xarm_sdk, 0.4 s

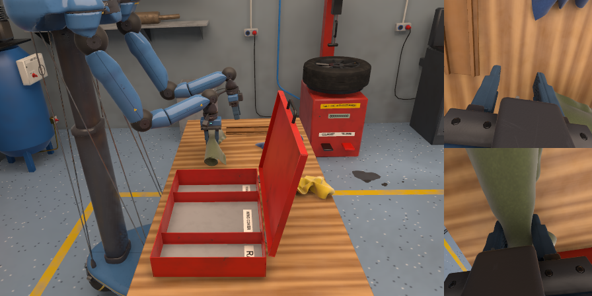R 463 21 121, 0 0 -100, 100 2 0, 37. L 578 258 163, 17 -1 -99, -5 -100 0, 50. Base. Camera 638 -1436 834, -8 89 -45, 100 7 -4
right.set_servo_cartesian([463.4, 20.7, 120.8, 179.8, 0.1, 91.1])
right.set_gripper_position(336)
left.set_servo_cartesian([578.4, 258.2, 163.0, -180.0, -9.6, -2.9])
left.set_gripper_position(453)
base.move(0.0, 0.0, 0.0)

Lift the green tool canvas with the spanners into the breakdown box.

right.set_servo_cartesian([464.2, 16.4, 128.7, 179.9, 0.1, 88.3])
right.set_gripper_position(303)
left.set_servo_cartesian([578.0, 258.0, 163.3, -180.0, -9.6, -2.9])
base.move(0.0, -0.1, 0.0)
